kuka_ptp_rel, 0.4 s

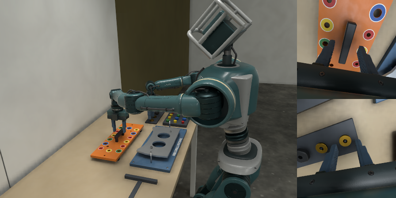R joints 65 44 -74 75 -106 84 -152, 536 -297 43, 0 2 -100, -3 100 2, 38. L joints 83 1 -97 45 -90 80 -38, 581 19 81, 0 0 -100, -99 -13 0, 49. Torso joints 426. Base. Camera -129 1049 699, 42 -84 -34, -90 -44 -4

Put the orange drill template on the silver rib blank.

L: PTP_REL {A1 -1.97, A2 -0.69, A3 -0.66, A4 -1.82, A5 -0.63, A6 -1.81, A7 -0.89}
